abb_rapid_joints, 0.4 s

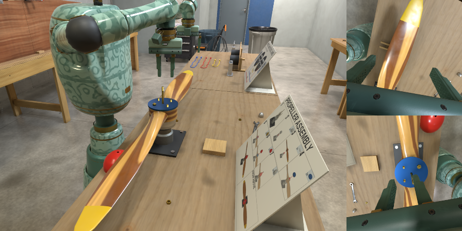R joints 107 51 -87 115 -119 121 104, 404 -220 1178, 0 0 -100, -99 -17 0, 34. L joints 103 59 -84 119 -122 124 115, 389 260 1169, 0 0 -100, 99 13 0, 110. Torso joints 410. Base. Camera 637 -1046 1433, -22 87 -44, 97 24 0
T_ROB_R: MoveAbsJ [106.8,50.9,-87.2,114.9,-118.9,121.5,103.5], vmax, fine, tool0;
T_ROB_R: g_MoveTo 34.2;
T_ROB_L: MoveAbsJ [103.2,58.8,-84.0,119.0,-122.3,124.1,115.3], vmax, fine, tool0;
T_ROB_L: g_MoveTo 110.0;
Set_torso [409.8];
Set_base [0.0,0.0,0.0];

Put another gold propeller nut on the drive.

T_ROB_R: MoveAbsJ [103.7,59.7,-93.7,111.7,-120.9,113.4,74.7], vmax, fine, tool0;
Set_base [0.1,-0.1,0.0];
